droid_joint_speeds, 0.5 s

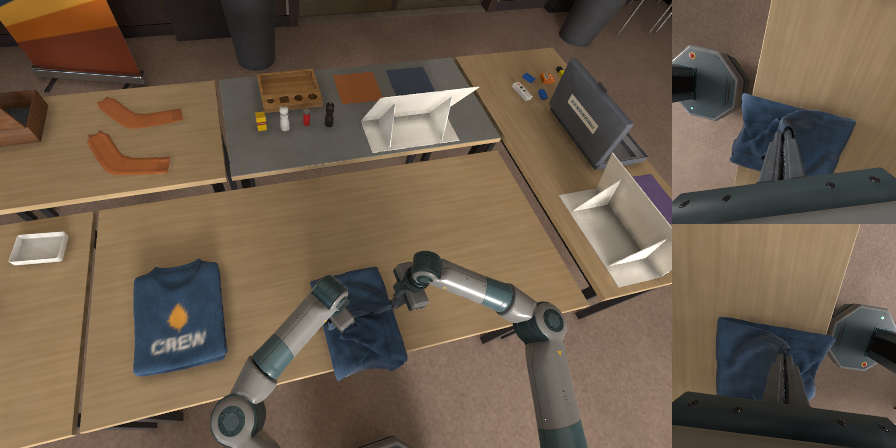R joints 93 25 -79 82 -84 97 -31, 671 -96 156, -3 12 -99, -100 -1 3, 4. L joints 92 25 -78 83 -85 98 -9, 668 102 157, -3 -12 -99, 93 37 -8, 4. Torso joints 584. Base. Camera 412 256 1253, 46 -20 -86, -28 -96 7

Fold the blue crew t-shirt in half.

[-0.10, 0.13, -0.04, 0.42, -0.14, -0.14, 0.25, 1.00, -0.11, 0.13, -0.03, 0.40, -0.13, -0.13, 0.16, 0.95, 0.000, 0.000, 0.000, 0.000]
